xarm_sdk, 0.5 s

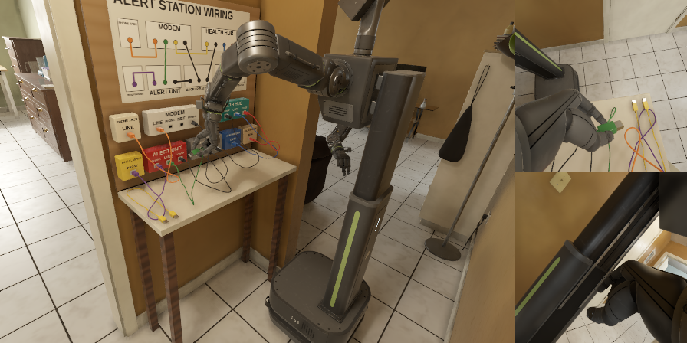R 52 -117 857, -45 35 -82, -57 60 56, 17, tips 13 19 105, 12 60 106, 5 37 63, -8 34 55, -18 33 50. L 346 507 1031, 48 51 -71, 71 25 66, 5, tips 14 -26 104, 14 -49 105, 6 -38 53, -8 -36 47, -18 -35 43. Base. Camera -367 1019 1386, 58 -69 -44, -74 -67 7
right.set_servo_cartesian([52.3, -117.3, 856.5, 145.6, -4.0, -133.7])
right.set_gripper_position(175)
right.move_thumb(12.8, 19.3, 104.7)
right.move_index(12.4, 60.2, 105.6)
right.move_middle(5.2, 36.7, 62.6)
right.move_ring(-8.3, 34.2, 55.0)
right.move_little(-17.9, 33.0, 49.8)
left.set_servo_cartesian([345.7, 507.0, 1030.9, 137.0, -13.7, 122.3])
left.set_gripper_position(48)
left.move_thumb(13.9, -26.1, 104.1)
left.move_index(13.5, -48.9, 105.2)
left.move_middle(5.7, -37.6, 53.0)
left.move_ring(-8.3, -35.5, 47.2)
left.move_little(-18.4, -35.0, 43.0)
base.move(0.0, 0.0, 0.0)

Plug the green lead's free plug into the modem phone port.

right.set_servo_cartesian([52.4, -117.2, 856.6, 145.5, -3.9, -133.7])
right.set_gripper_position(174)
right.move_thumb(12.9, 19.1, 104.7)
right.move_index(12.2, 59.8, 105.6)
right.move_middle(5.1, 36.2, 62.4)
right.move_ring(-8.3, 34.4, 55.0)
right.move_little(-17.9, 33.1, 49.5)
left.set_servo_cartesian([377.1, 483.6, 1051.5, 142.3, -26.4, 78.3])
left.set_gripper_position(0)
left.move_thumb(15.9, -45.2, 97.0)
left.move_index(16.8, -30.9, 97.2)
left.move_middle(5.6, -37.7, 52.9)
left.move_ring(-8.3, -35.6, 47.0)
left.move_little(-18.1, -35.1, 43.0)
